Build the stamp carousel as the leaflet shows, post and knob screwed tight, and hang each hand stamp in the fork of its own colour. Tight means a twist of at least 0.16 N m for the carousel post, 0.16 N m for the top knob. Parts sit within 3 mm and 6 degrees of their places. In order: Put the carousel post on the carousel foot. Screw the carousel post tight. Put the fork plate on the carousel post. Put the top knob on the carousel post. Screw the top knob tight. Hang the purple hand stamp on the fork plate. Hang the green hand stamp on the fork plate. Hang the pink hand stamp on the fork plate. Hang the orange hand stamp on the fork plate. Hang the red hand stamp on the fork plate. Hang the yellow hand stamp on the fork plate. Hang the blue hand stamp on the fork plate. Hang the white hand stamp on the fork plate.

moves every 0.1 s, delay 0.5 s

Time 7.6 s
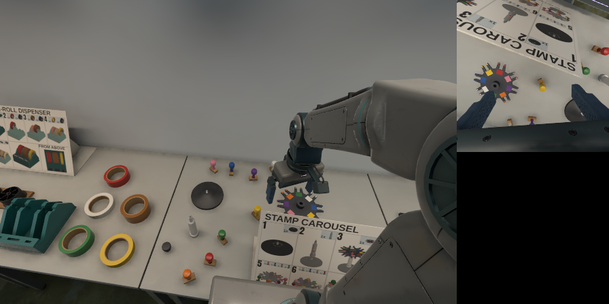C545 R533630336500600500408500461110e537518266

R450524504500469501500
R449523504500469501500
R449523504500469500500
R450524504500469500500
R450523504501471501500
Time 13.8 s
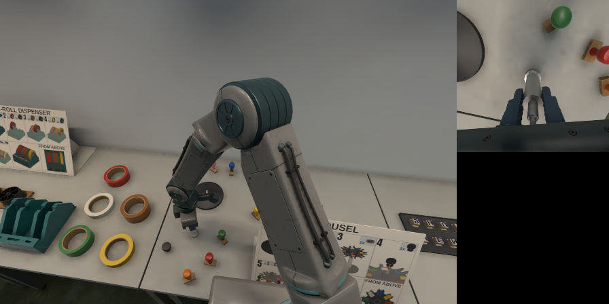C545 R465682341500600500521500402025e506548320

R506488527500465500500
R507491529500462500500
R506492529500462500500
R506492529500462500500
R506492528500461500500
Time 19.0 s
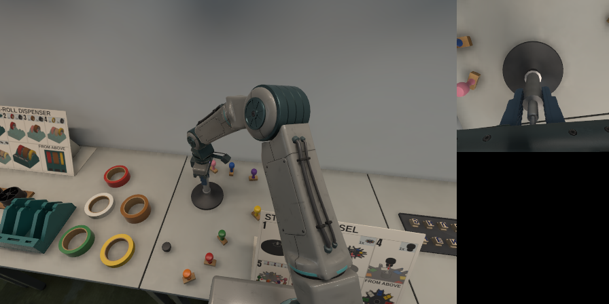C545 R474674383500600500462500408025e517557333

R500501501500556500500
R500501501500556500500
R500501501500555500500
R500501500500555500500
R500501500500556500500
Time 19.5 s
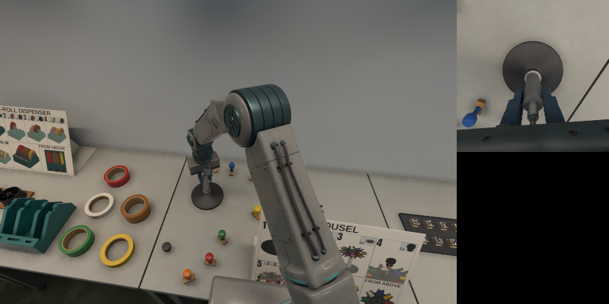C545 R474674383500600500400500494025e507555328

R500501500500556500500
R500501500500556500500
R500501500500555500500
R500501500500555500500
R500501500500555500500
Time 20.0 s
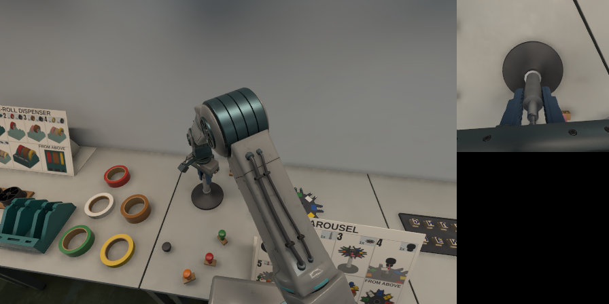C545 R474674383500600500434500575025e497555323

R500501500500556500500
R501501500500556500500
R500501500500556500500
R500501500500552500500
R500501500500533500500
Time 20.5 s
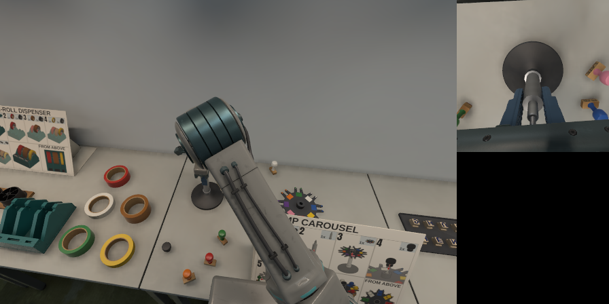C545 R474674383500600500539500592025e488558318

R500501500500512500514
R500501500500502500513
hold
hold
R501500500500496500500
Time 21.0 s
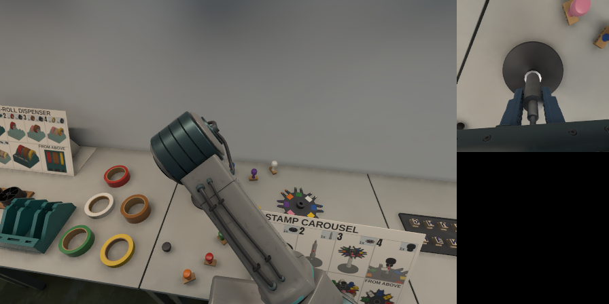C545 R475674383500600500593500537025e480561314

R501500500500477500500
R500499500500457500500
R500499500500446500500
R500499500500444500500
R501499500500444500500
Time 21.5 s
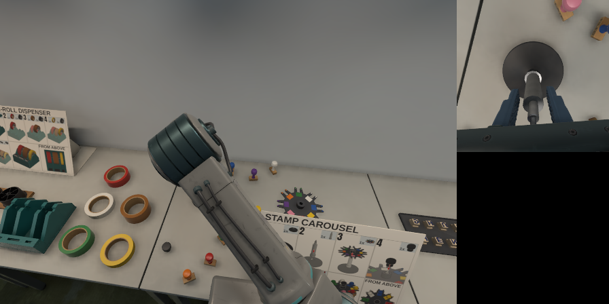C545 R475675383500600500591500541038e480562314

R501499500500445500500
R501499500500445500500
R500499500500444500500
R500500500499444500500
R500500500499445500500
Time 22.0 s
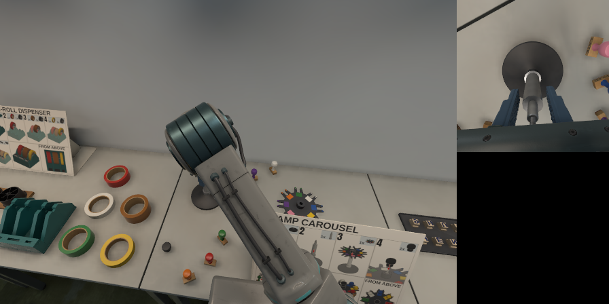C545 R474674383500600500527500596038e488558318

R500500500500445500500
R500499499500444500500
R500499499500444500500
R500500500500445500500
R500500500499445500500
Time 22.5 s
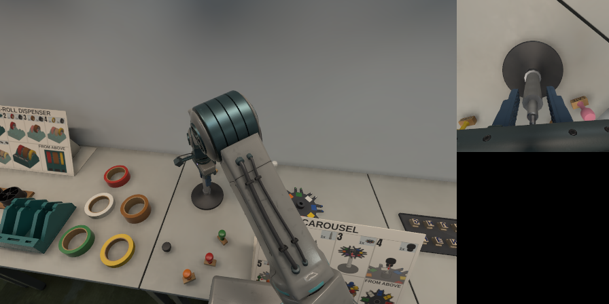C545 R474674383500600500426500567038e497555323

R500500500499445500500
R501500500500445500500
R501500500500444500500
R500500500500444500500
R500500500500445500500
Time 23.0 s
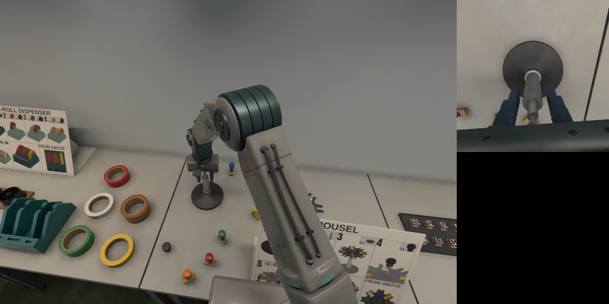C545 R474674383500600500402500482038e507555328

R500501500500445500500
R500500500500444500500
R500500500500444500500
R500500500500445500500
R500501500499445500500
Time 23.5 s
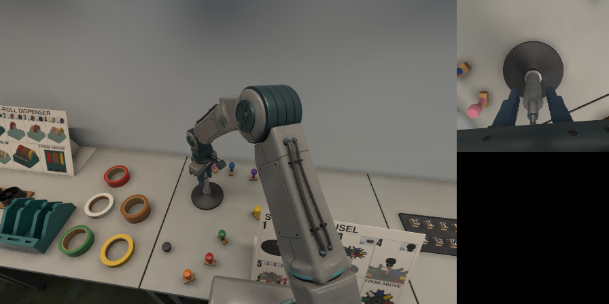C545 R474674383500600500464500407038e516556332

R501500500500445500500
R501500500500445500500
R500499500500444500500
R500500500500444500500
R500500500500445500500
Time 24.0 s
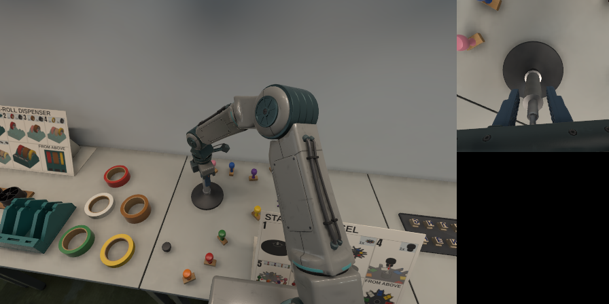C545 R474674383500600500568500426038e525560337

R500500499500445500500
R500500500500448500500
R500500500500467500500
R500500500500487500500
Re504504502
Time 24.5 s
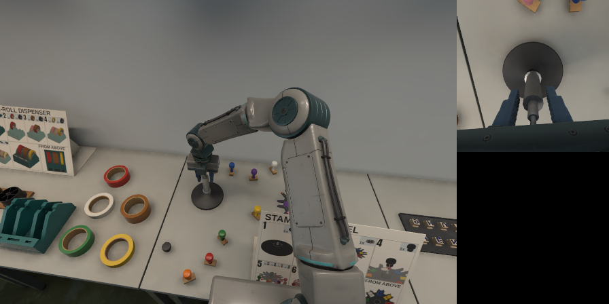C545 R475674383500600500600500509038e534566341

hold
hold
R500500500500501500462
hold
hold
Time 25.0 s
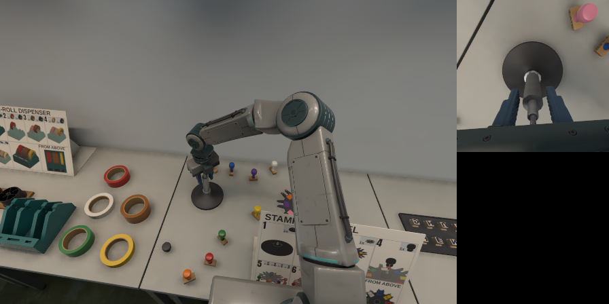C545 R475674383500600501583499556038e538569344

hold
R500500500500503500500
R500500500500522500500
R500500500500543500500
R500500500500554500500
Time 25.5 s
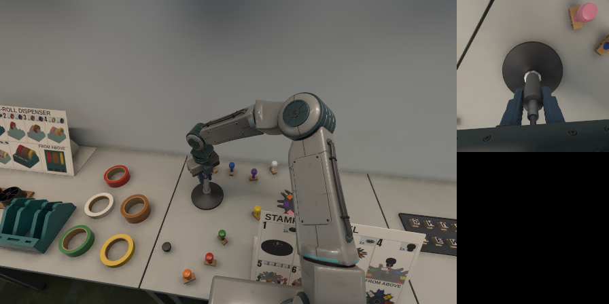C545 R475674383500600501583499555025e538569344

R500500500500556500500
R500500500500556500500
R500500500500555500500
R500500500500555500500
R500500500500556500500
R501500500500556500500
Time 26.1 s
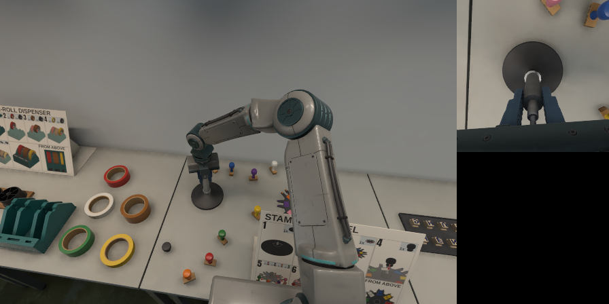C545 R474674383500600500599500486025e533565341

R501500500500556500500
R500500500500555499500
R500500500500555499500
R500500500500556499500
R500500500500556499500
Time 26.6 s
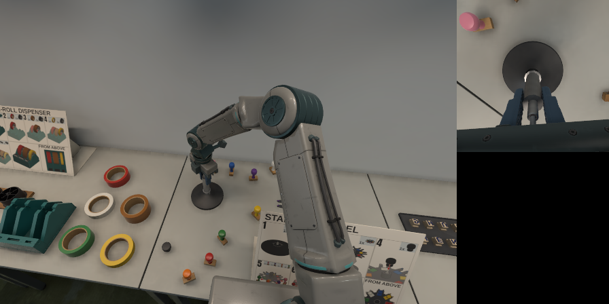C545 R474674383500600500541500409025e524560337

R500500500500556500500
R500500500500555500500
R500500500500555500500
R500500500500556500500
R500500500500556500500
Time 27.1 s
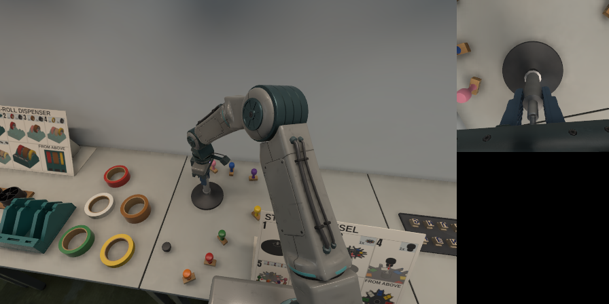C545 R474674383500600500452500412025e514556332

R500500500500555500500
R500500500500555500500
R500500500500556500500
R500500500500556500500
R500500500500555500500
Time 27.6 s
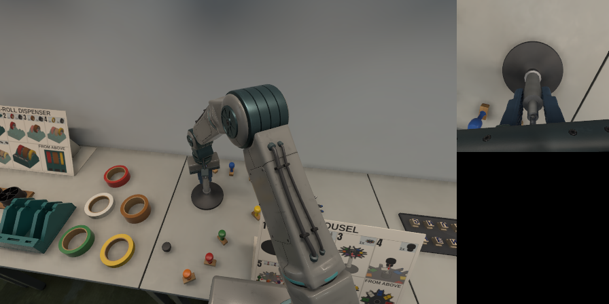C545 R474674383500600500400500494025e505555327

R500500500500555500500
R500500500500556500500
R501500500500556500500
R501500500500555500500
R501500500500555500500
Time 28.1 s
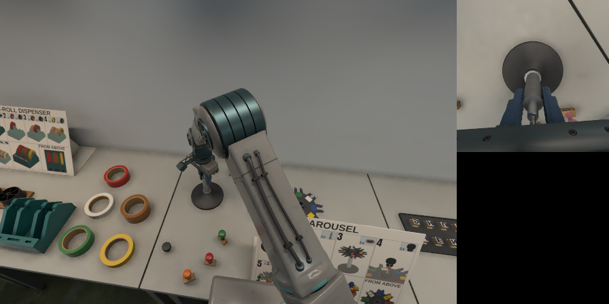C545 R474674383500600500442500582025e495556322

R500500500500556500500
R500500500500556500500
R500500500500552500500
R500500500500533500500
R500500500500512500514
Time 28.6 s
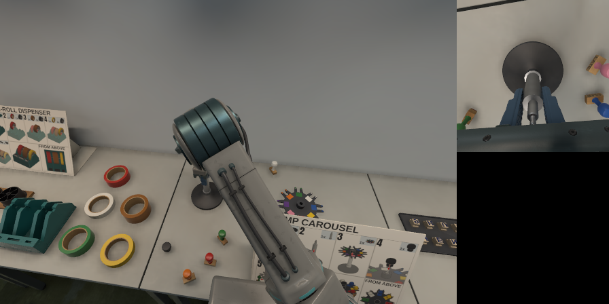C545 R475674383500600500539500592025e486558317

R500500500500502500513
hold
hold
R501500500500496500500
R501500500500477500500
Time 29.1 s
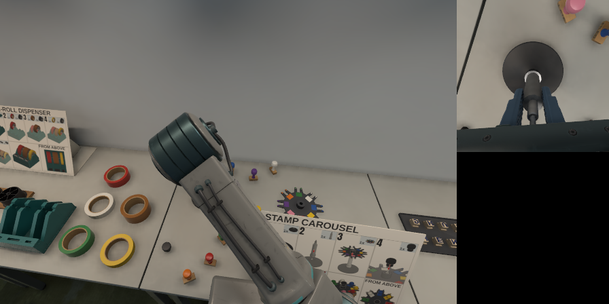C545 R475674383500600500593500536025e479561314

R500500500500457500500
R500500500500446500500
R500500500500444500500
R500499500500444500500
R500499500500445500500
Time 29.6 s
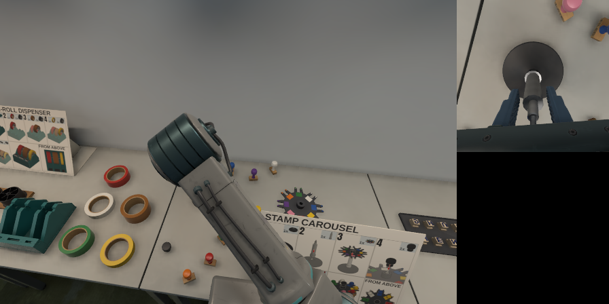C545 R475675383500600500588500548038e481561314

R501500500500445500500
R500500500500445500500
R500500500500444500500
R500500500499444500500
R501499500499445500500
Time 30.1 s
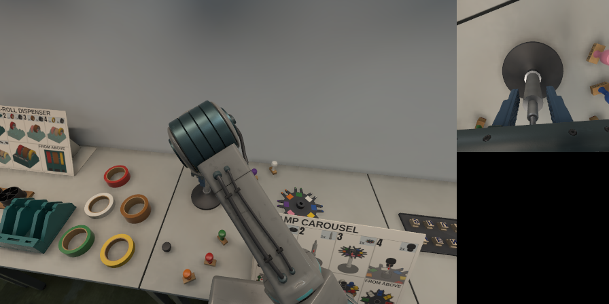C545 R474674383500600500507500600038e490557319

R500499500500445500500
R500500499500444500500
R500500500500444500500
R501500500500445500500
R501500500500445500500
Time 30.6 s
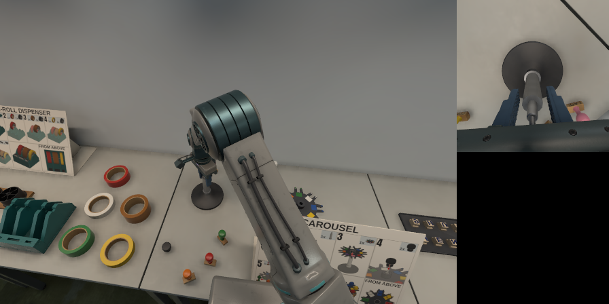C545 R474675383500600500425500567038e499555324

R500500500500445500500
R500500500500445500500
R500500500499444500500
R501500500499444500500
R500500500500445500500
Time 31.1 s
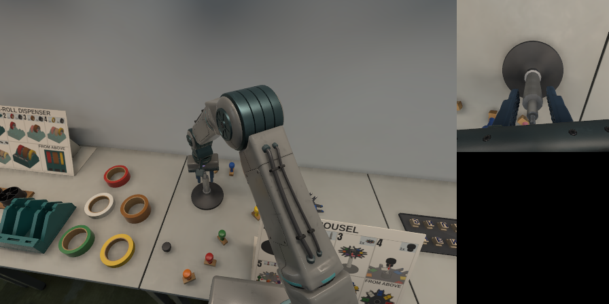C545 R474674383500600500407500462038e508555329

R500500499500445500500
R500500499500445500500
R501501501500444500500
R500501500500444500500
R500500500500445501500
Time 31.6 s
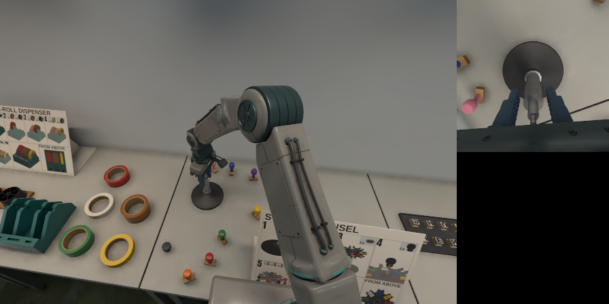C545 R474674383500600500474500404038e518557334

R500500500500445500500
R501500500500445500500
R500500500500444500500
R500500500500444500500e519514509
R500500500500445500500
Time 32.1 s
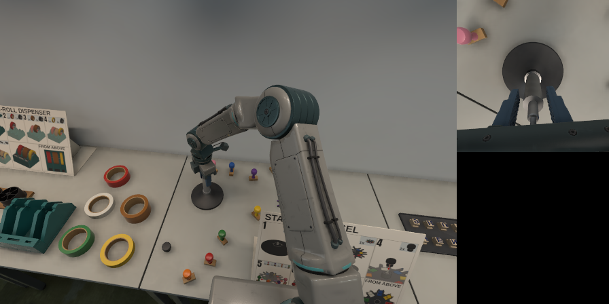C545 R474675383500600500575500434038e527561338

R500500500500449500500
R500500500500467500500
R500500500500487500500
hold
hold
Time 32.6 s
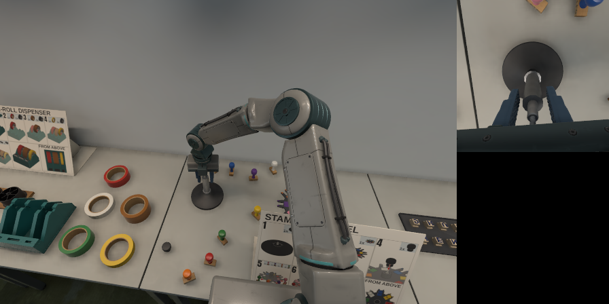C545 R475674383500600501598500519038e536568343

R500500499499501500462
hold
R500500500500500500500
hold
R500500500500504500500
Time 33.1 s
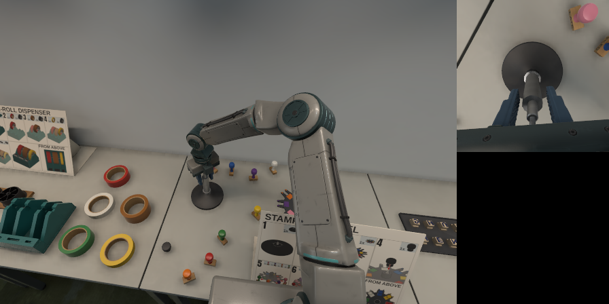C545 R475674383500600501583499556038e538569344

R500500500500522500500
R500500500500543500500
R500500500500554500500
R500500500500556500500
R500500500500555500500
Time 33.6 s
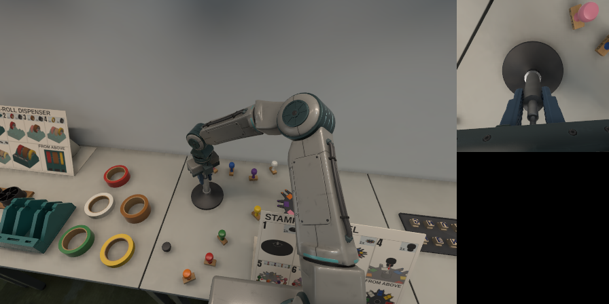C545 R474674383500600500584500554025e538570344

R500500500500555500500
R500500500500556500500
R500500500500556499500
R500500500500556499500
R500500500500556499500
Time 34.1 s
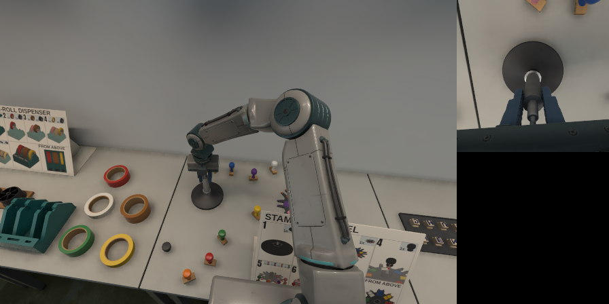C545 R474674383500600500597500477025e531564340

R500500500500555499500
R500500500500555499500
R500500500500556499500
R500500500500556499500
R500500500500555499500
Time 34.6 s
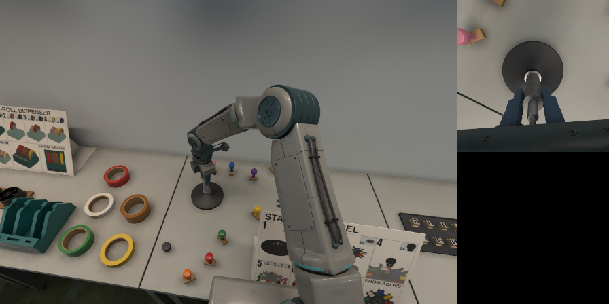C545 R474675383500600500531500405025e522559336

R500500500499555500500
R500500500499556500500
R500500500499556500500
R500500500500555500500
R500500500500555500500
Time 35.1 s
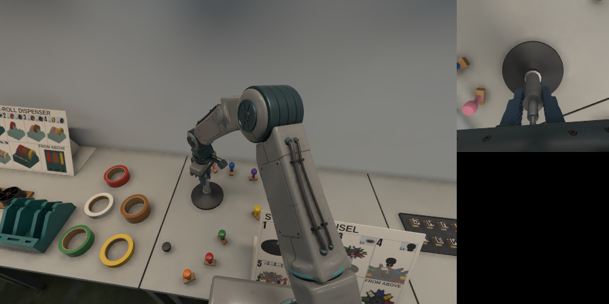C545 R474675383500600500436500423025e512556331

R500500500500556500500
R500500500500556500500
R500500500500556500500
R500500500500555500500
R500500500500555500500
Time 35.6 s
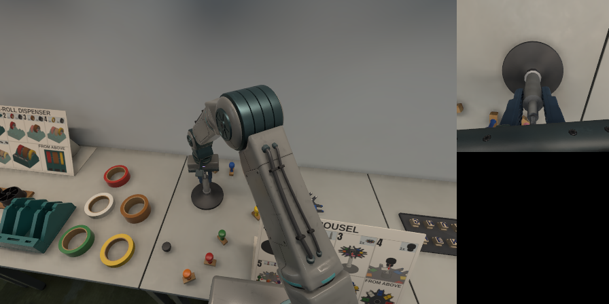C545 R474675383500600500403500524025e503555326

R500500500500555500500
R500500500500556500500e486504493
R500500500500556500500e486505493
R500500500500556500500e483506492
R500500500500555500500e482507491
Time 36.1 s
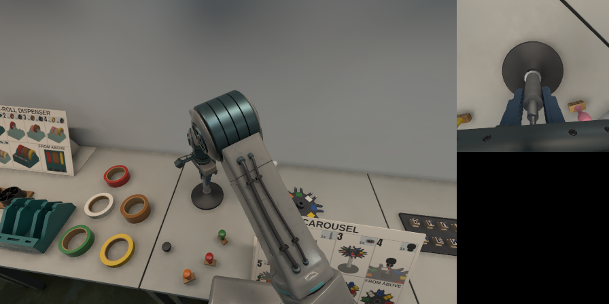C545 R474675383500600500460500592025e493556321

R500500500500555500500
R500500500500552500500
R500500500500533500500
R500500500500513500515
R500500500500502500513
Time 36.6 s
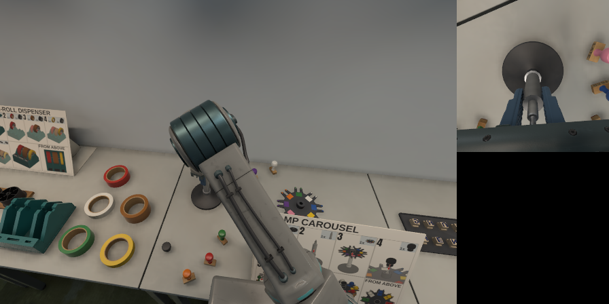C545 R474675383500600500557500582025e484559317

hold
hold
R501500500500496500500
R501499500500477500500
R501499500500457500500
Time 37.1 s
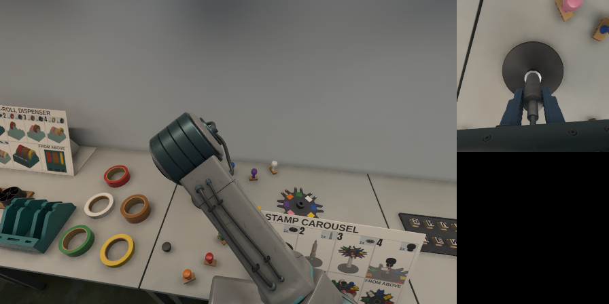C545 R474675383500600500593500536038e480561314

R501500500500446500500
R500500500500444500500
R499500500500444500500
R500500500500444500500
R501500499499444500500
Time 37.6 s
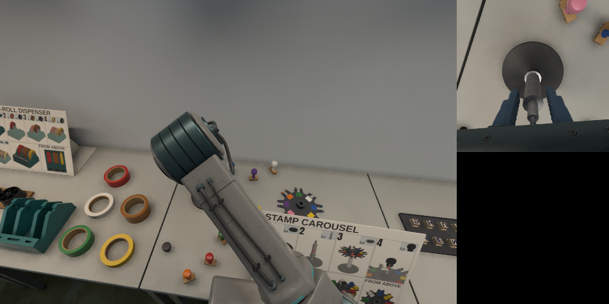C545 R475675383500600500577500563038e483560316

R501499500500444500500
R500499500500444500500
R500500500499445500500
R500500500499445500500
R500500500500444501500
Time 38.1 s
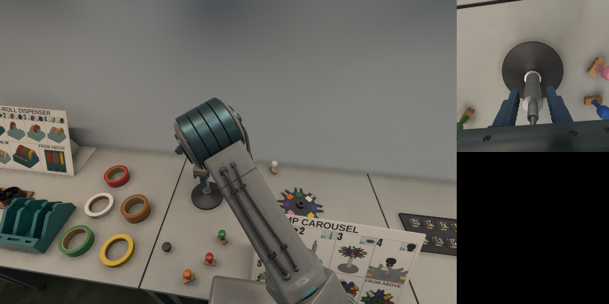C545 R474675383500600500496500600038e492557321

R500500500500444501500
R500500500500444500500
R500500500500444500500
R500499500500444500500
R501499500500445500500
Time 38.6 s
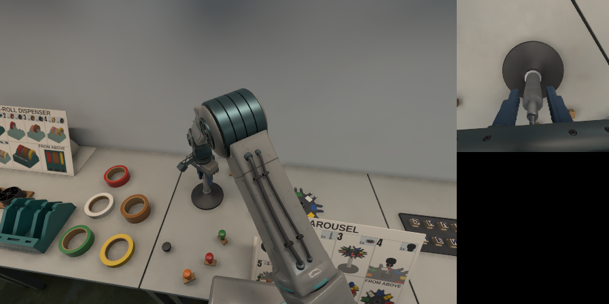C545 R474675383500600500413500549038e502555325

R500500500500445500500
R500501500500444500500
R501501500500444500500
R501500500500444500500
R500500500500444500500
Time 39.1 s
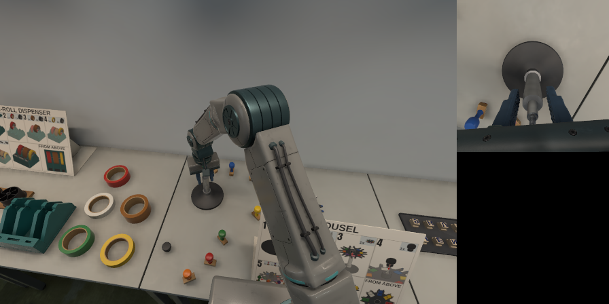C545 R474675383500600500413500451038e511556330

R500500500500445500500
R500500500500445500500
R500500499500444500500
R500500499500444500500
R500500500500444500500
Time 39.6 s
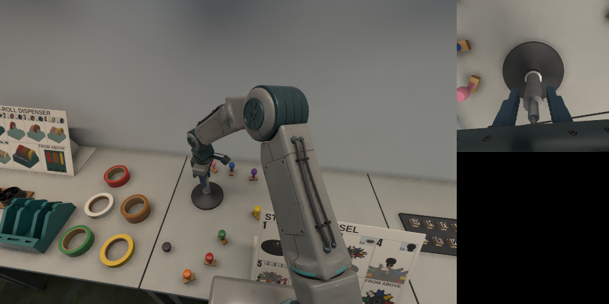C545 R474675383500600500496500400038e521558335

R500500500500444500500
R500500500500444500500
R500500500500448500500
R500500500500467500500
hold
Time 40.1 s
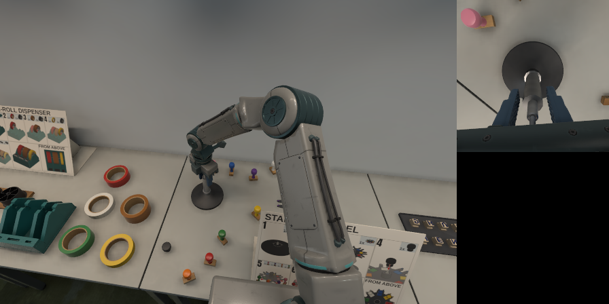C545 R475675383500600500583500444038e530563340

hold
R500500500500500500500
hold
hold
R500500500500500500462
